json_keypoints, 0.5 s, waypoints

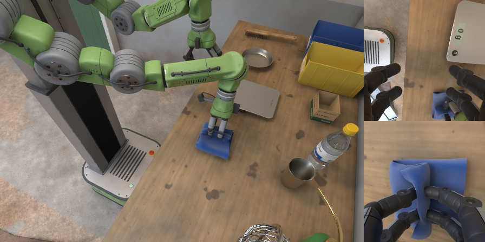R 566 18 939, 3 -34 -94, -8 94 -34, 1, tips 18 -11 144, 18 6 142, -18 9 143, -18 -10 144. L 431 198 1063, 14 0 -99, 99 10 14, 66, tips 18 41 146, 18 -41 147, -18 -40 146, -18 41 146. Camera 653 -436 1626, -26 53 -81, 90 44 0
{"right": {"points": [562.5, 58.5, 1051.9, 566.9, 8.2, 942.5, 565.1, 27.7, 935.5], "thumb": [18.2, -10.6, 144.2], "index": [18.4, 6.2, 142.4], "middle": [-18.4, 8.8, 142.9], "ring": [-18.4, -9.6, 144.5]}, "left": {"points": [414.7, 198.5, 1181.9, 473.2, 202.5, 1068.9, 388.9, 193.7, 1057.3], "thumb": [18.4, 40.8, 146.4], "index": [18.4, -40.8, 146.6], "middle": [-18.4, -40.4, 146.2], "ring": [-18.4, 40.7, 146.4]}}

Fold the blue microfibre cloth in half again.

{"right": {"points": [561.3, 72.4, 1051.4, 565.6, 22.4, 941.9, 563.9, 41.1, 935.1], "thumb": [18.2, 8.3, 135.2], "index": [18.4, -16.8, 129.4], "middle": [-18.4, -16.2, 129.4], "ring": [-18.4, 18.3, 128.0]}, "left": {"points": [414.7, 198.8, 1181.8, 473.6, 202.9, 1068.8, 388.6, 194.1, 1057.1], "thumb": [18.4, 40.9, 146.4], "index": [18.4, -40.6, 146.6], "middle": [-18.4, -40.0, 146.2], "ring": [-18.4, 41.0, 146.4]}}
